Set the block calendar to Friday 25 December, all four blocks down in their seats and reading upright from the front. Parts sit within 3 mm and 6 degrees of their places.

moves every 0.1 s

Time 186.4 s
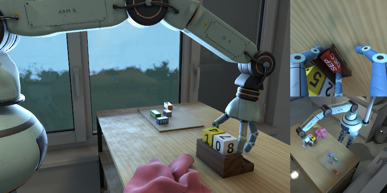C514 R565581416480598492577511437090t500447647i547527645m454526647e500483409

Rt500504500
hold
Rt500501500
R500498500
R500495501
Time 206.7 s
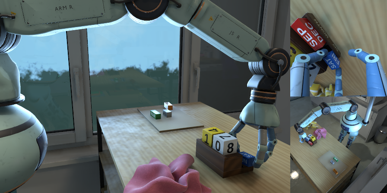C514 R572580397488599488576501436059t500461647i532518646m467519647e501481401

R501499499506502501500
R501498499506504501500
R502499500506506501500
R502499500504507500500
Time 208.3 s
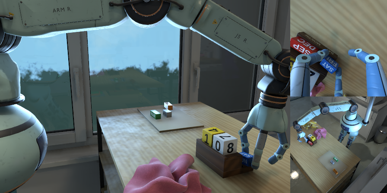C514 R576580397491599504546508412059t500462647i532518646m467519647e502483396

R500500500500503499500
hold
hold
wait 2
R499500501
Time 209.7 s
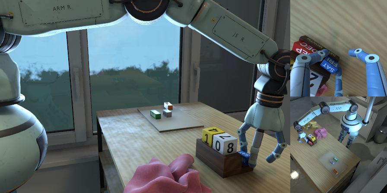C514 R575580399492600505544508411059t500462647i532518646m467519647e501481397

R499500504
R499500504
R498500503
R498501503
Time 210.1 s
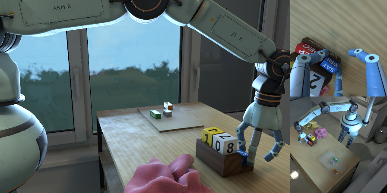C514 R574580401492600505544508411059t500462647i532518646m467519647e501480398

R499501503
hold
R499500502
R499500502
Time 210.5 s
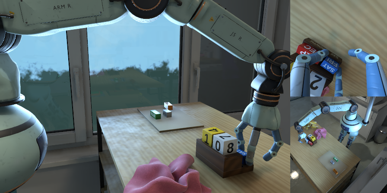C514 R574580402492600505544508411059t500462647i532518646m467520647e501480398

Rm500499500
R500500501
hold
Rm500498500
hold
Rt500494500i505503500m495501500
R501500498t500482499i515509500m483508499
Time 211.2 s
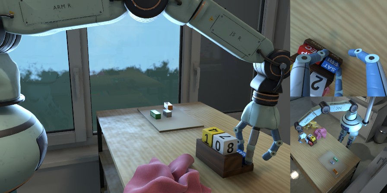C514 R574580402492600505544508411060t500462647i533519646m467520647e501480399

R502500496t500471500i525515500m469516498
R502500497t500465500i532518500m464520498
R502498498i526515499m475516499
R504495496t500486500m488508500
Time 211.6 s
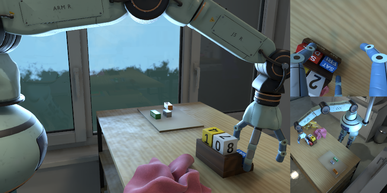C514 R575580401492600505544508411136t500425647i565537647m431539646e501481398

R505491493t500492499
R506486492
R506481494i501501500
R505478495t500501500
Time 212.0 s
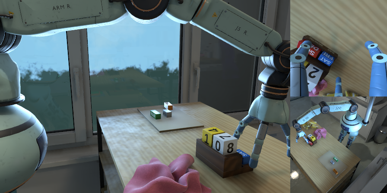C514 R577574398492600505544508411142t500417646i571541646m428541647e501480396

R503477497t500501500
R502476497
R502475498
R501476499
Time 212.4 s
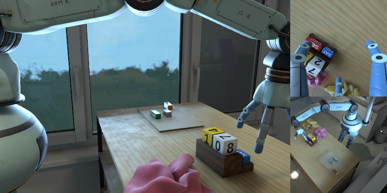C514 R578563397492600505544508411142t500418646i571541646m428541647e500476395

R501476500
R500477500
R500478501
R501482502
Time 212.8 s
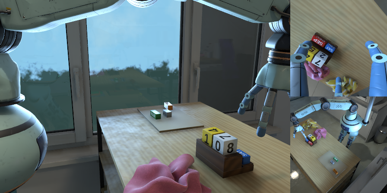C514 R579553397492600505544508411142t500418646i571541646m428541647e499471395

R500485502
R500489501
R500492501
R501496500
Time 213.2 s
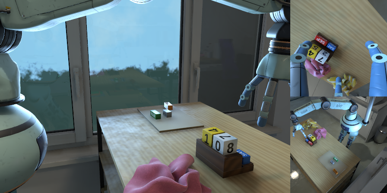C514 R579548398492600505544508411142t500418646i571541646m428541647e498469396

hold
hold
hold
hold
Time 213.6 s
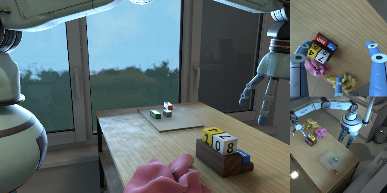C514 R579548398492600505544508411142t500418646i571541646m428541647e499469396

hold
hold
hold
hold
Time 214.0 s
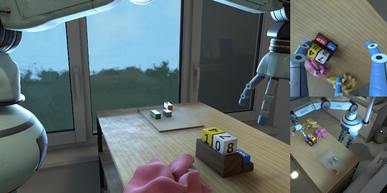C514 R579548398492600505544508411142t500418646i571541646m428541647e499469396

hold
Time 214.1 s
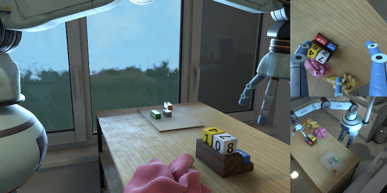C514 R579548398492600505544508411142t500418646i571541646m428541647e499469396

hold
hold
hold
hold
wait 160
done
